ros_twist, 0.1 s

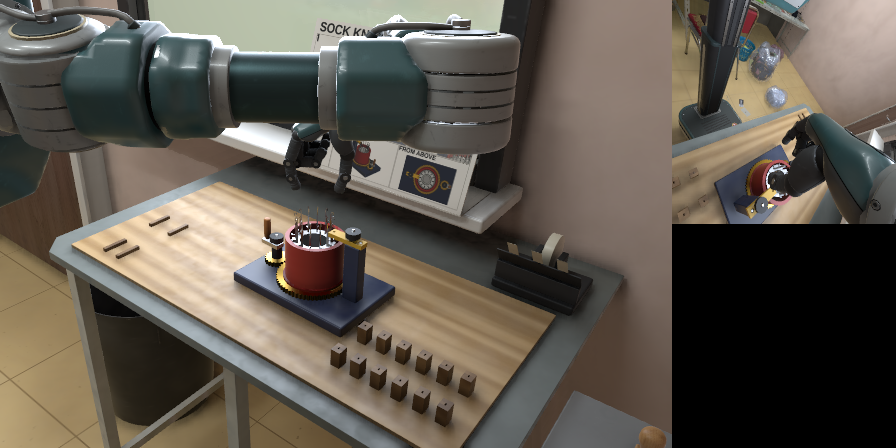R 414 -234 262, 0 1 -100, -39 92 1, 32, tips 15 14 124, 15 79 125, 6 44 74, -10 40 66, -21 39 59. Base. Camera -298 -619 636, 79 39 -48, 46 -89 4

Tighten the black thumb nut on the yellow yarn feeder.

finished: true
